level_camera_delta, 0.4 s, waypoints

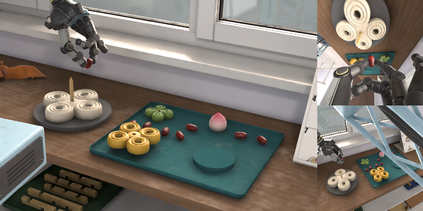R -206 537 1478, 40 87 -30, 60 0 80, 14, tips 0 -16 177, 30 114 164, 0 22 181, -30 -25 119. Camera 716, 1 42 91, 100 -2 0

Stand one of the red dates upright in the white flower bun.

R399535511479470463486t500503499m500495499r500500500
